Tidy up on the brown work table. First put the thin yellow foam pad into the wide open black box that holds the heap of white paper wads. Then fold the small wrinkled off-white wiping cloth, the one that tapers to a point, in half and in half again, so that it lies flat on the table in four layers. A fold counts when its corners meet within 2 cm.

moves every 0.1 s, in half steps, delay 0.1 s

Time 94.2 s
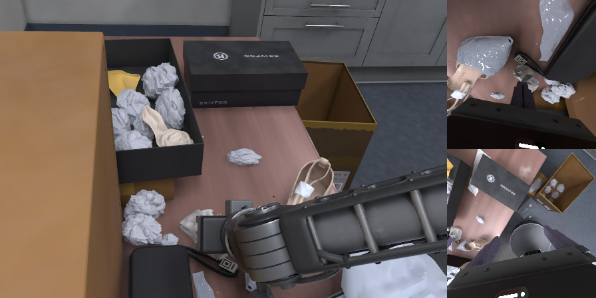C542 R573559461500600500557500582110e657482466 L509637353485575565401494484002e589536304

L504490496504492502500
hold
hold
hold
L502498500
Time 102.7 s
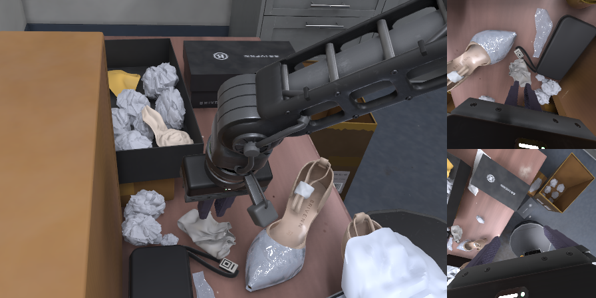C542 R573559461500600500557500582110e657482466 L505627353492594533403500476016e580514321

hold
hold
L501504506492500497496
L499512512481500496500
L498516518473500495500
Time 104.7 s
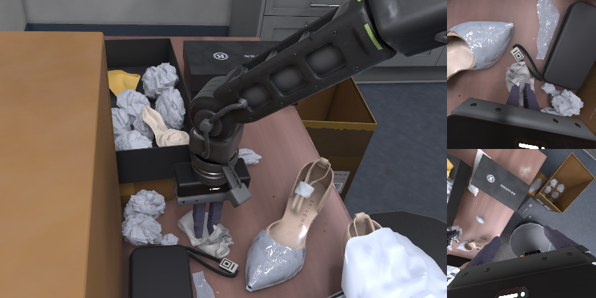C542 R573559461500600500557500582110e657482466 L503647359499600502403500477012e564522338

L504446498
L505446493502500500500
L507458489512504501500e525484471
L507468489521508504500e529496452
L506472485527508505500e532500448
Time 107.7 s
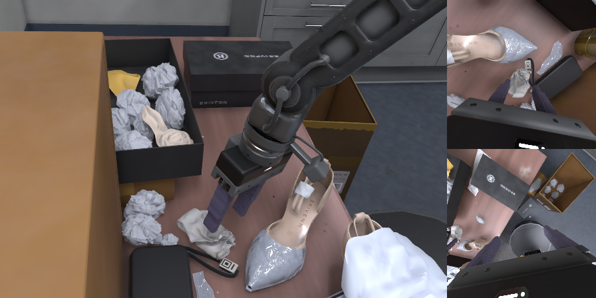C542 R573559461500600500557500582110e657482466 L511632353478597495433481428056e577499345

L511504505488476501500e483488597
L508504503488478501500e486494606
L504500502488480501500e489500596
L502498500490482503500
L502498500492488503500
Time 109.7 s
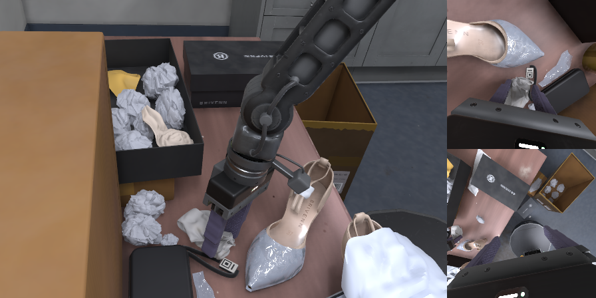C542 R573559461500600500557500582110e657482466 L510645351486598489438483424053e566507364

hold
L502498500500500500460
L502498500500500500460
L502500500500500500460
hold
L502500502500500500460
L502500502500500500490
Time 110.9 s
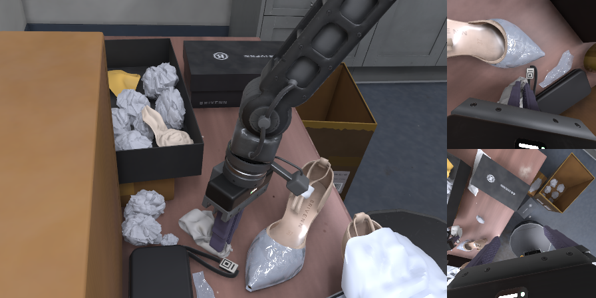C542 R573559461500600500557500582110e657482466 L510646351486598489438483424014e566508363

L500496502500500500495
hold
L502498500
hold
L502498500500500500490
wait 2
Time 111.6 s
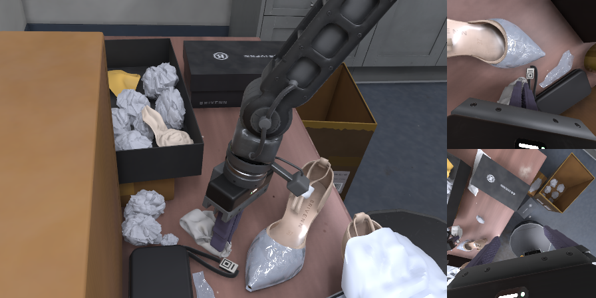C542 R573559461500600500557500582110e657482466 L510646351486598489438483424004e566508363

hold
hold
L502498500500500500526
hold
hold
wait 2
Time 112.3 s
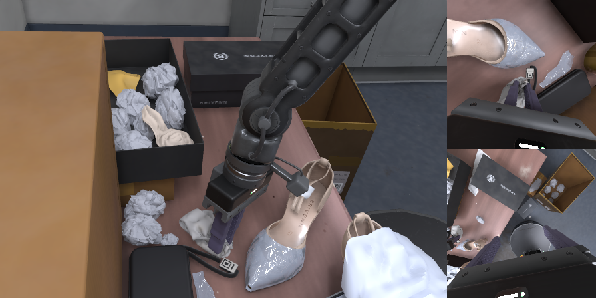C542 R573559461500600500557500582110e657482466 L510646351486598489438483424027e566508363

hold
hold
L502496502
L504490502
L504480502
L506472503
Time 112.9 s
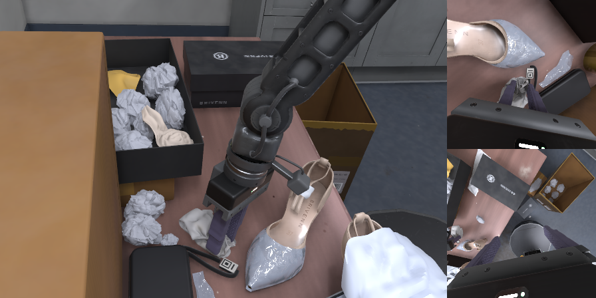C542 R573559461500600500557500582110e657482466 L510644351486598489438483424030e567507363

L510466501
L512464499
L514462500
L514470498
L508484499
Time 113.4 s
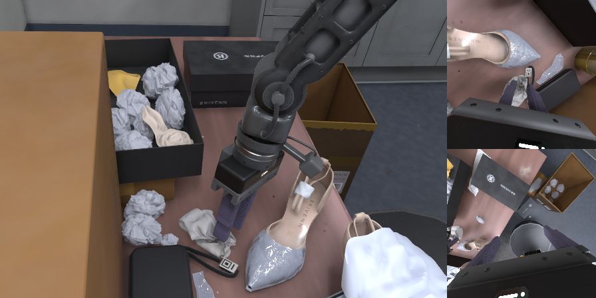C542 R573559461500600500557500582110e657482466 L513636351486598489438483424030e572500363

hold
hold
hold
L496514500500500498500
L490528501
L490530499500500498500
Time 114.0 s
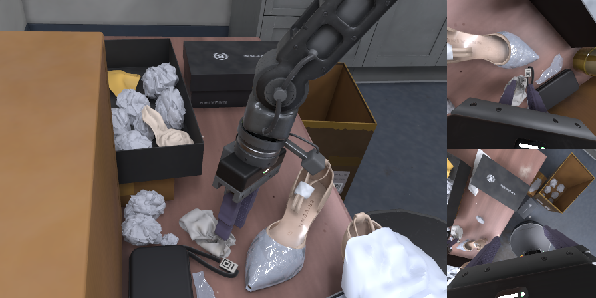C542 R573559461500600500557500582110e657482466 L512639351488599489437483424030e570503363

L494526501500500498500
L498524500
L500520500
L502510500
L502502500
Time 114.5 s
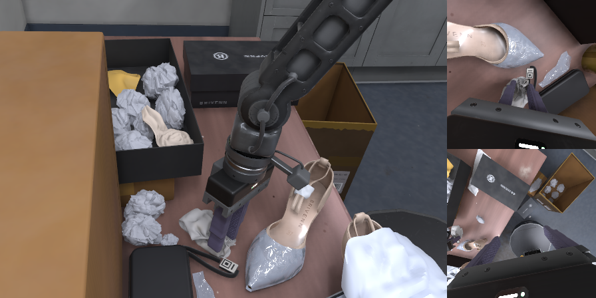C542 R573559461500600500557500582110e657482466 L511645351489599489437484424030e566508364

hold
hold
L502498500500500500470
hold
hold
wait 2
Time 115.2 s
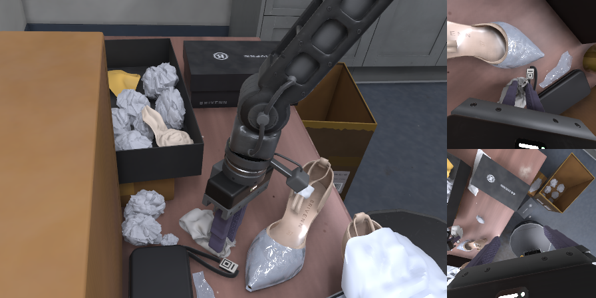C542 R573559461500600500557500582110e657482466 L511645351489599489437484424009e566508364

hold
hold
hold
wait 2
L504498504504500498500
L505498506506502497500
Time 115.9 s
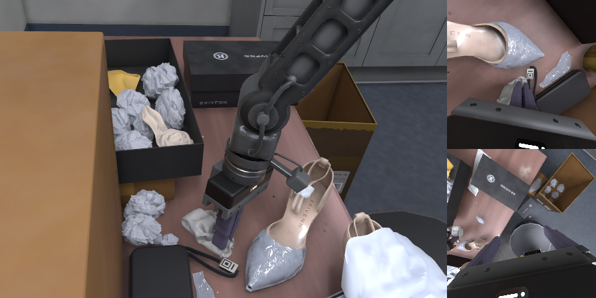C542 R573559461500600500557500582110e657482466 L511645351489599490437485424004e566508363

L505498506506502497500
L505500506506500495500
L505500506506502495500
L506502503506502495500
L507502505506502495500
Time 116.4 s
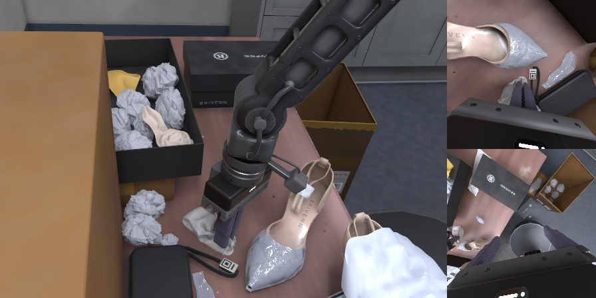C542 R573559461500600500557500582110e657482466 L512646353493600495435492424004e566509359

L507504505506502495500
L505506507506502495500
L507508505506502495500
L507510505506500495500
L505510506506500497500
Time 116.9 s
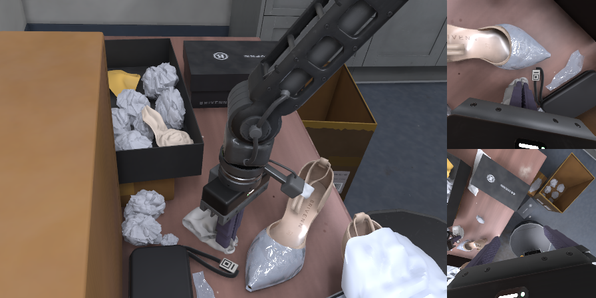C542 R573559461500600500557500582110e657482466 L513648354497600499434498425004e565511356

L504506504504502498500
hold
hold
R502498500 L504506504
L504506504500500500510
L504502502
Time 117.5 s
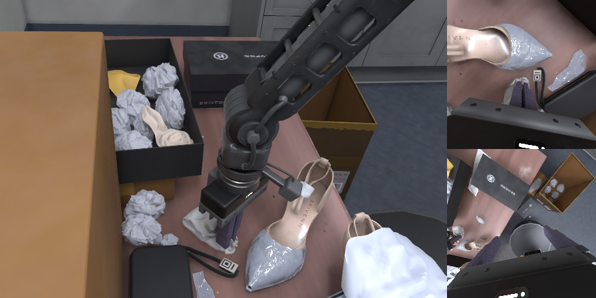C542 R573559461500600500557500582110e657482466 L513648354498600501434499425004e564512356

L504498502
L504496502
L504490502
L502476500
L502464500
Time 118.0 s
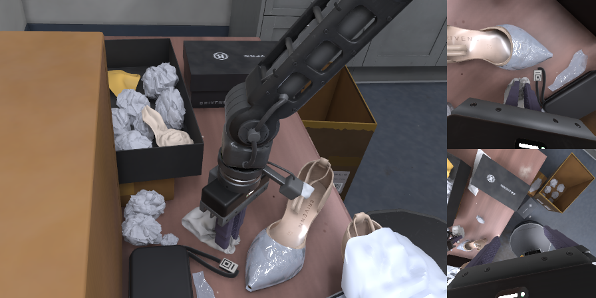C542 R573559461500600500557500582110e657482466 L513645354498600501434500425014e566510356

L500460498502504502500e518478482
L500464496506510503500e519482472
L499472492511516505500
L499476494513522509500
L499478494515524510500
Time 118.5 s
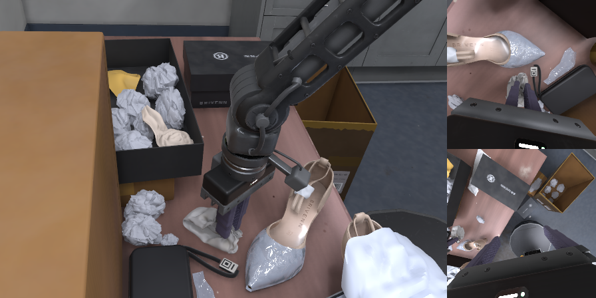C542 R573559461500600500557500582110e657482466 L512637353495600508425501434014e571505348

L497478494515526510500
L497478492515526510500
L497476492515524510500
L497476492515524510500
L497476492513524511500
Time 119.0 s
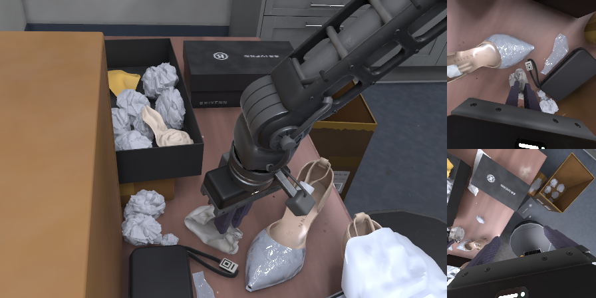C542 R573559461500600500557500582110e657482466 L511632351489597522413502451014e577504337

L499480494511522509500
L500486496509516505500
L500492498506508503500
hold
hold
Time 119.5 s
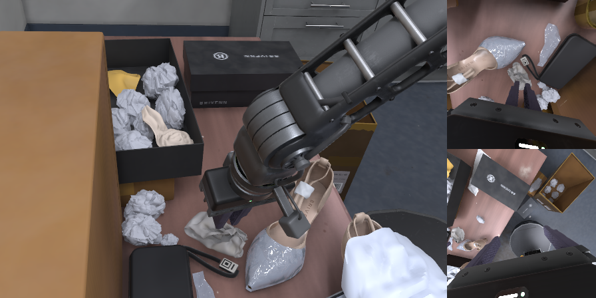C542 R573559461500600500557500582110e657482466 L510628350488594532406500465014e579504333

hold
hold
hold
L510498497498492498500
L519498494496482496500
L523498493494476497500
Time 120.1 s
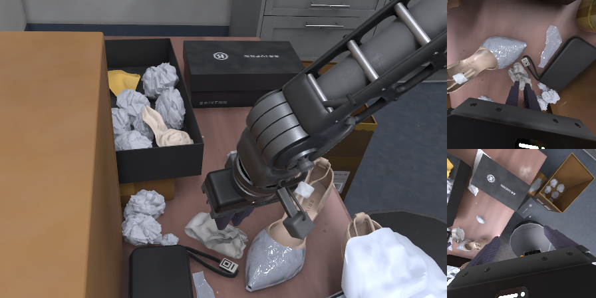C542 R573559461500600500557500582110e657482466 L512628349487595530409501459014e580503334

L525500491492474497500
L525500491492474497500
L525500493494474497500
L521498494496478496500
L517498494496484496500
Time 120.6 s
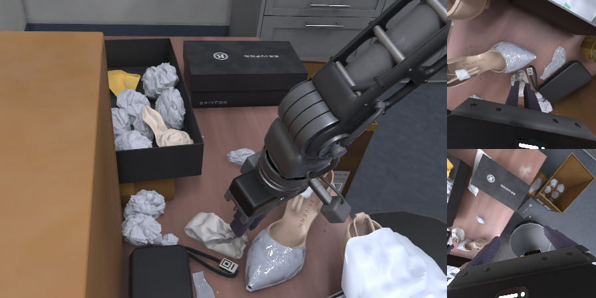C542 R573559461500600500557500582110e657482466 L519629347484597520422500437014e583497338

L510498497496490498500
hold
L502498502500500500500
hold
L502500500500502500500
L502500502498510500500
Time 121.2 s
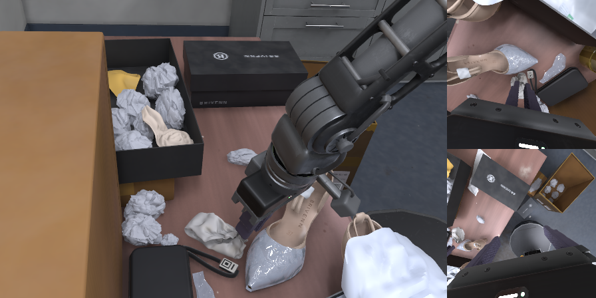C542 R573559461500600500557500582110e657482466 L519629347484597518424500435014e583497339

L500500502496520500500
L498502502494528501500
L496502502494534499500
L496502504492536499500
L496502504492536501500
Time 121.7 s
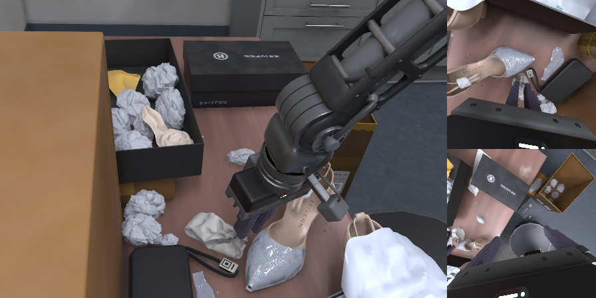C542 R573559461500600500557500582110e657482466 L518630347489598517411498455014e581499339

L498502504492536501500
L498502502492536499500e490512497
L496504502492536499500
L496504502494536499500
L496502504494536501500
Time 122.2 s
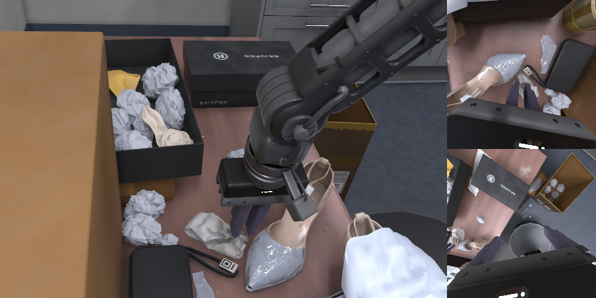C542 R573559461500600500557500582110e657482466 L517631348495599512400496492014e578501340

L496502504492534501500
L496502504492534499500
L498502504492536499500
L498504504492536501500
L496504504494536501500
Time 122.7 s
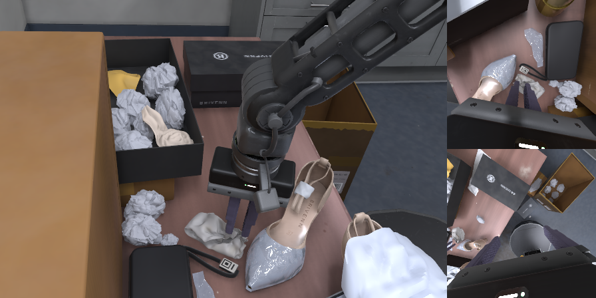C542 R573559461500600500557500582110e657482466 L516633349499600506404497526014e575503341

L496502502494536499500
L498502500492534499500
L498504502492530501500
L498506504494524501500
L500518502498512500500
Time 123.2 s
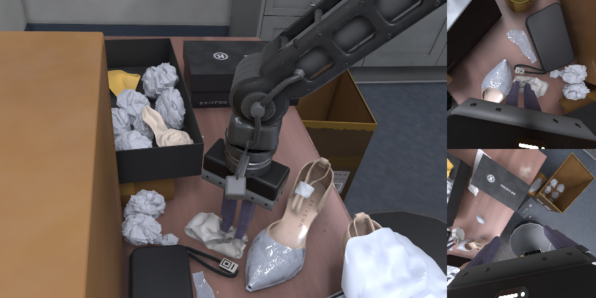C542 R573559461500600500557500582110e657482466 L514634350500600501415500552014e573505343

L502532500500504500500
L504536502
L504530504
L507522507
L507518509
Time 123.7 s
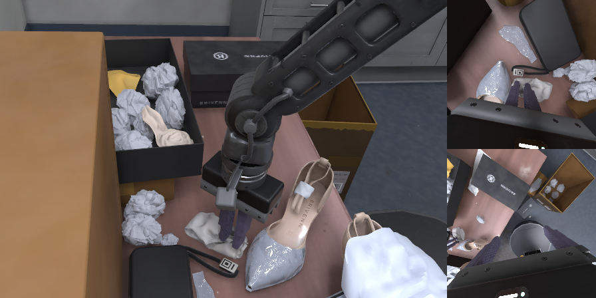C542 R573559461500600500557500582110e657482466 L515643351500600500417500555014e569510343

L509516509
L511516507
L509516507
L507516507
L504510504
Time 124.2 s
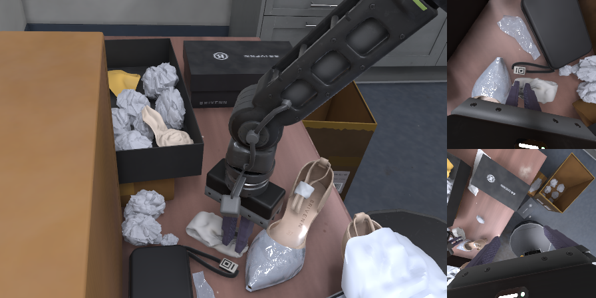C542 R573559461500600500557500582110e657482466 L516648353500600500417500555014e567512345

L504504502
hold
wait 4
L504486500e507494491
L504466500e515482490
L500454496
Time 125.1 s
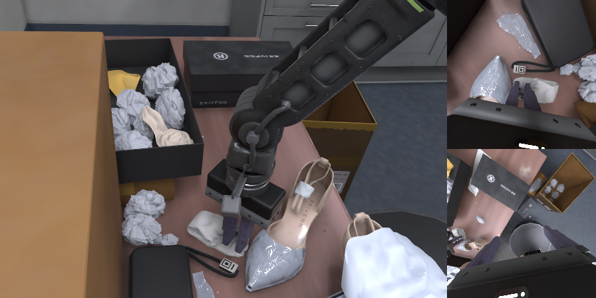C542 R573559461500600500557500582110e657482466 L517646353500600500417500555014e569510344

L495450494502498500500
L490454487509492495500
L484460480517486490500
L477462474521484490500
L475464473521484490500
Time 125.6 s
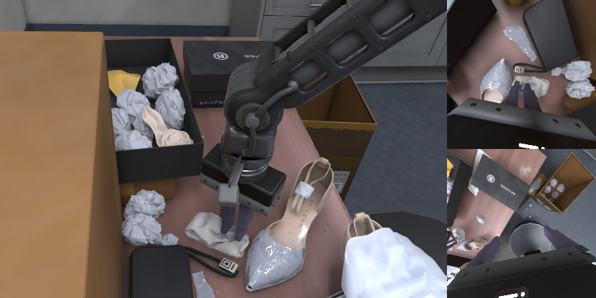C542 R573559461500600500557500582110e657482466 L513634349504600509413500549014e572509338

L479468476519486490500
L484474482515488492500
L491484489
L500494496502498500500
hold
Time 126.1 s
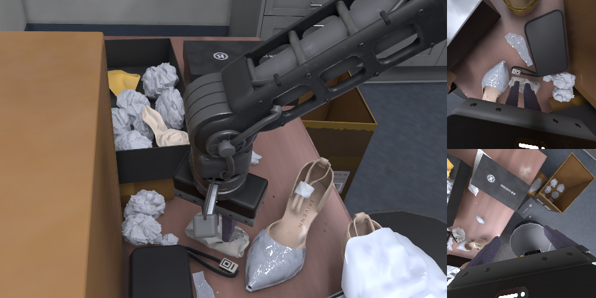C542 R573559461500600500557500582110e657482466 L509628344509597522408500540014e571513334

hold
L506508515490500497520
L509516529479502492500
L511520539473504491500
L511522543469502492500
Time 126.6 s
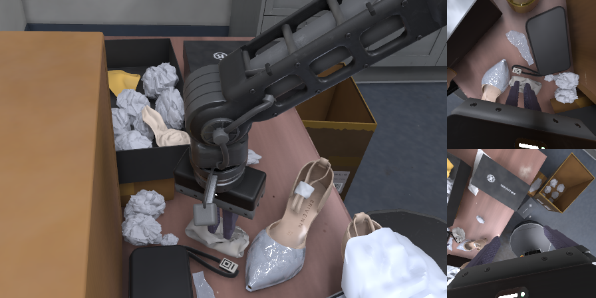C542 R573559461500600500557500582110e657482466 L510631349514599509409509541017e568513341

L512520537469502492500
L509518529475502493500
L508528517
L509536509496500500500
L508534503
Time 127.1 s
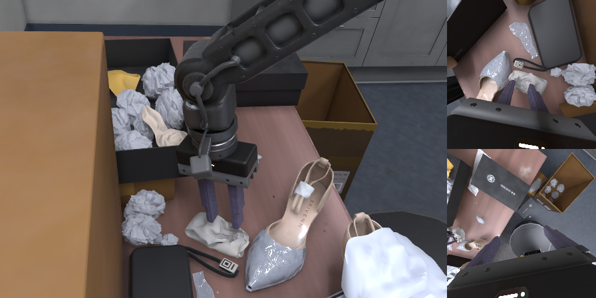C542 R573559461500600500557500582110e657482466 L512639356519598492410521539034e562517351

L508530501
L508526499e493518493
L510524499500500502500
L506516499503500508500
L504508502506500515500
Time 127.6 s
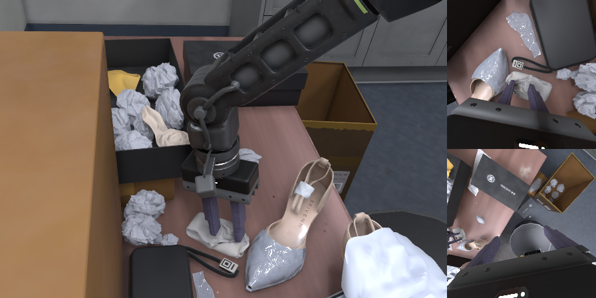C542 R573559461500600500557500582110e657482466 L514647356517598493410518539034e561520350

L504504502508500517500
L504504500508500517500
L504506500508500517500
L504506500506500515500
hold
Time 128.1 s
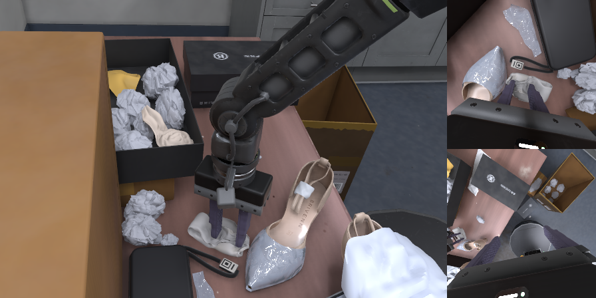C542 R573559461500600500557500582110e657482466 L514648356501600499408501540034e565514347

hold
hold
L504486500
L504470500
L500458498
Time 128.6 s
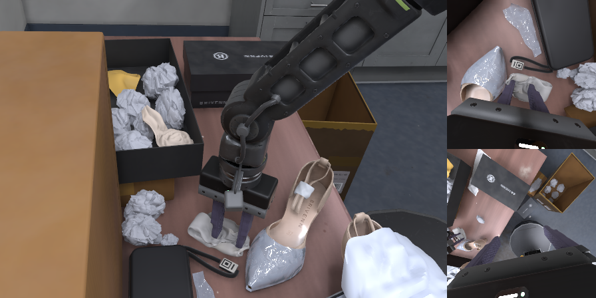C542 R573559461500600500557500582110e657482466 L514646356500600500408500540034e567511346

L497452494502500500500
L492454487508500497500
L487460477515500492500
L482460468521500492500
L480460462525500491500
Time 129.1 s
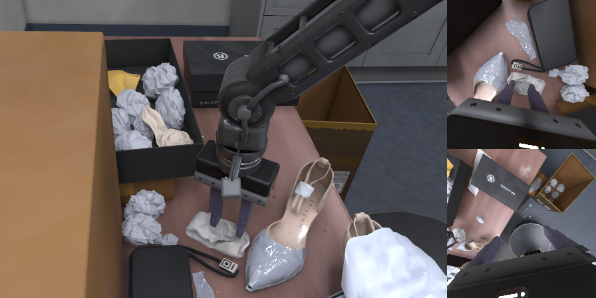C542 R573559461500600500557500582110e657482466 L511634351504599510408500540034e571509340

L480464466523500491500
L485472474517500492500
L492484487
L500494496
hold
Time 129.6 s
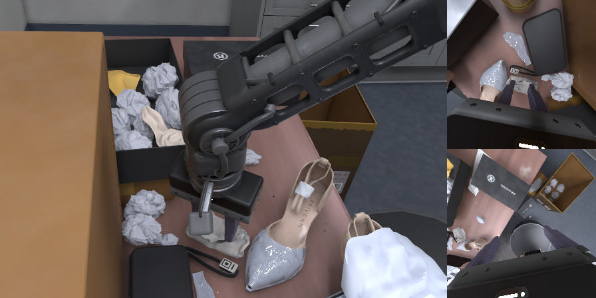C542 R573559461500600500557500582110e657482466 L507628345510597522408500540034e571514334

hold
hold
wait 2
L504508518492500499531
L504520536482500500500
L505528548474500499500
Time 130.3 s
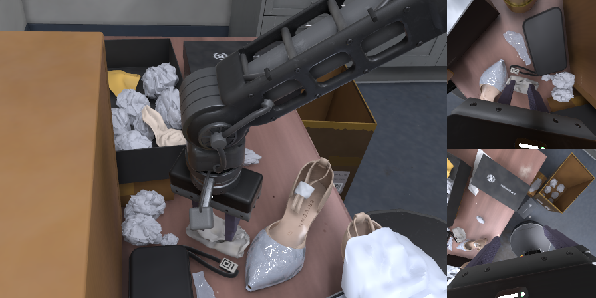C542 R573559461500600500557500582110e657482466 L508631350510599513408504539034e569513338

L507530545472498499500
L507526541474498499500e477506547
L506522532480500498500e480512539
L504526520488500499500
L503532510
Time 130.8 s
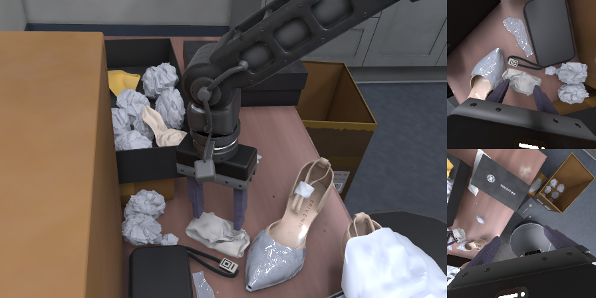C542 R573559461500600500557500582110e657482466 L509640359512599495408512537065e564515349

L506530501
L510524497
L514520496
L512518497500500502500
L510514497503500508500
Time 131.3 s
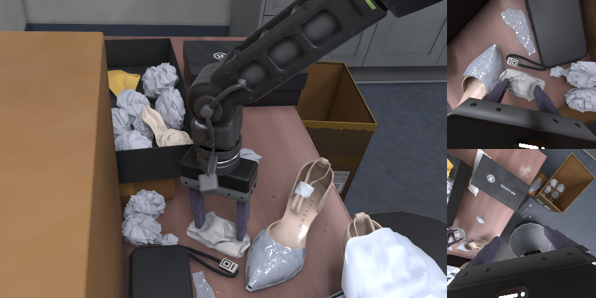C542 R573559461500600500557500582110e657482466 L511646358511599495408512537065e562518350

L508510499506500513500
L504508500506500515500
L504508500505500511500
L504504500503500508500
hold
